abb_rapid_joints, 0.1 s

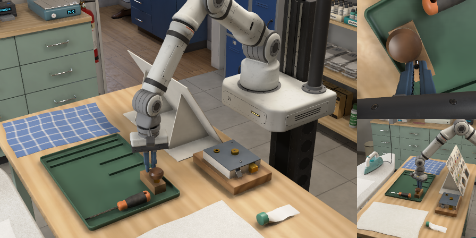R joints -16 47 92 0 40 126, 631 160 64, 1 0 -100, 93 -35 1, 8. Torso joints 609. Base. Camera 1240 1314 933, -46 -75 -47, -84 54 -2
MoveAbsJ [-15.6,47.3,91.8,0.0,40.2,126.4], vmax, fine, tool0;
g_MoveTo 7.9;
Set_torso [609.3];
Set_base [0.0,0.0,0.0];

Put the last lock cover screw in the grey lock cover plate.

MoveAbsJ [-16.4,43.4,93.8,0.1,42.2,117.8], vmax, fine, tool0;
g_MoveTo 0.5;
